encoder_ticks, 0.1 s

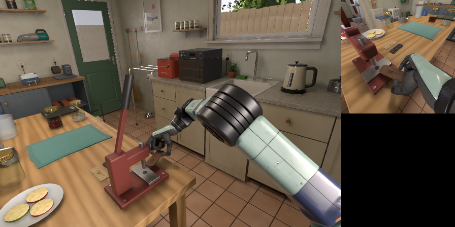R joints 114 -50 125 81 90 87 -61, 399 460 44, -57 19 -80, 32 95 0, 19, tips 17 22 107, 17 69 108, 6 44 67, -10 41 60, -21 40 54. Camera -225 372 485, 92 3 -38, 1 -100 -6
3340,1482,3465,2973,3077,3042,1349,19,17,22,107,17,69,108,6,44,67,-10,41,60,-21,40,54

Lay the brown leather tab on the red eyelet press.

3286,1498,3461,3017,3083,3008,1348,16,17,24,106,18,65,107,6,44,67,-10,42,59,-21,40,54
